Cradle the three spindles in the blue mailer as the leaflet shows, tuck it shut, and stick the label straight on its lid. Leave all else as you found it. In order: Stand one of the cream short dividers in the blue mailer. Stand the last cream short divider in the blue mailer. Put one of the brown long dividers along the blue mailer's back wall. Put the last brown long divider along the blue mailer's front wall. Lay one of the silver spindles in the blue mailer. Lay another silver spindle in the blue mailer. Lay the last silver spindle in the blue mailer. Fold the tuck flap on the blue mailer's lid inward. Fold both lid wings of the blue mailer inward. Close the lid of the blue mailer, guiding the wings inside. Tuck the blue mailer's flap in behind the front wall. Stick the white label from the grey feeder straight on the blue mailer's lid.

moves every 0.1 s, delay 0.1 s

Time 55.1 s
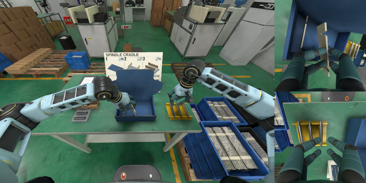C547 R560609331501600501400501500015t519495630i519527631m481527631r481495629e613564276 L492608322536590525588459524000t519517633i519506619m481508618r481520633e402572285 E500547

L550506513501520499500
L541506513500516499500
L530504512501512499500
L517502507501507499500
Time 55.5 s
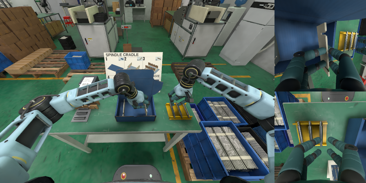C547 R560609330501600501400501500015t519495630i519527631m481527631r481495629e613564276 L511610326541590515591458502000t519517633i519506619m481508618r481520633e417574293 E500547

L506501503
hold
hold
hold
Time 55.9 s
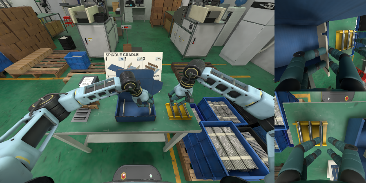C547 R560609330500600501400500500015t519495630i519527631m481527631r481495629e613564276 L515611328542590513591458496000t519517633i519506619m481508618r481520633e421574295 E500547

hold
L499500500
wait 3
L498508502501502501500
L498516505502504502500
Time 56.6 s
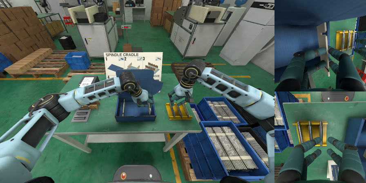C547 R560609330500600501400500500015t519495630i519527631m481527631r481495629e613564276 L515611328542590513591458496000t519517633i519506619m481508618r481520633e421574294 E500547

L498525505502504502500
L499527503
L499526500
L499523499
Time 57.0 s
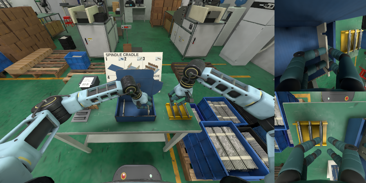C547 R560609330500600501400500500015t519495630i519527631m481527631r481495629e613564276 L515620330541590513591460491000t519517633i519506619m481508618r481520633e422576294 E500547

L499519499
L499517498
L499514499
L499512499
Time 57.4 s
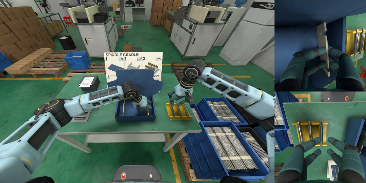C547 R560609330500600501400500500015t519495630i519527631m481527631r481495629e613564276 L515627330541590513591460491000t519517633i519506619m481508618r481521633e422579293 E500547

hold
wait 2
L499500499
hold
Lt500506499i500496503m500496503r500505500
